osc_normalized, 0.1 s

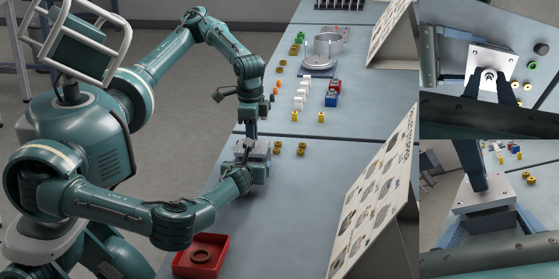R 398 218 28, -4 95 -30, 100 5 0, 84. L 396 248 85, 0 0 -100, -5 100 0, 27. Base. Camera 798 -1342 943, -28 84 -46, 96 28 -7

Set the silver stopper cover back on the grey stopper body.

[0.000, 0.000, 0.000, 0.000, 0.000, 0.000, -0.34, 0.001, 0.001, -0.020, 0.000, 0.000, 0.000, 1.00, 0.000, 0.000, 0.000]
